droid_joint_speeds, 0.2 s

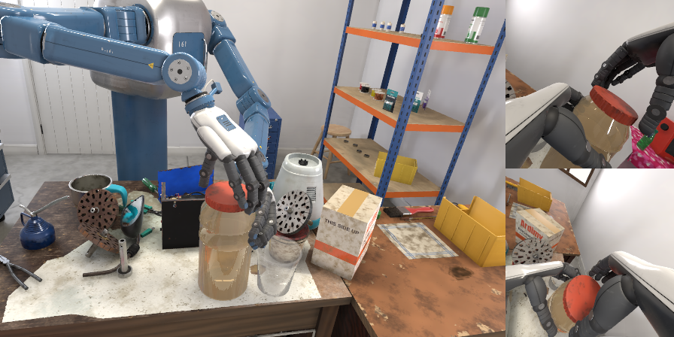R joints 94 72 -99 98 73 -52 29, 777 -513 1045, -1 -1 -100, 100 6 -1, 126, tips 21 -7 177, 30 140 178, 6 140 178, -18 141 173, -39 138 151. L joints 54 -14 -75 49 0 -7 120, 781 -504 947, -5 -94 -35, -99 10 -13, 133, tips 21 13 176, 30 -146 178, 6 -138 179, -18 -134 172, -39 -135 152. Torso joints 432. Camera 1169 -1088 1436, -46 78 -43, 83 54 10

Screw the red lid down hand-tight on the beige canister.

[0.05, 0.00, -0.07, -0.25, 0.89, 0.24, -1.49, 0.07, 0.000, 0.000, 0.000, 0.000, 0.000, 0.000, 0.000, 0.000, 0.000, 0.000, 0.000, 0.000, 0.000, 0.000, 0.000, 0.01, 0.01, -0.01, 0.02, 0.01, -0.01, 0.00, 0.13, 0.000, 0.000, 0.000, 0.000, 0.000, 0.000, 0.000, 0.000, 0.000, 0.000, 0.000, 0.000, 0.000, 0.000, 0.000, -0.006]
